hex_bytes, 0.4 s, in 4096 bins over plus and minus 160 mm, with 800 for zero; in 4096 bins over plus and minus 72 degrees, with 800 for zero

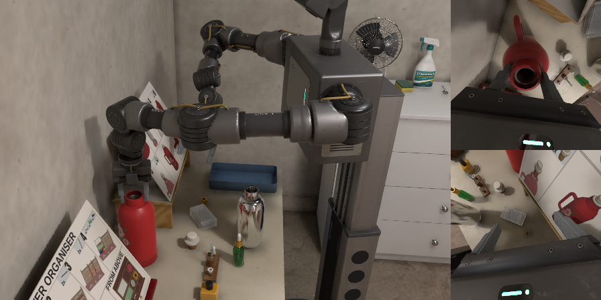R -99 887 1491, -27 82 -51, -89 0 46, 110. L -266 870 1208, 0 100 0, 99 0 15, 60. Base. Camera 1955, 1 50 87, 100 -1 0

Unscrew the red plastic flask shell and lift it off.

8008008008008008000007FE7FC7FE7F580558D8BE800800800
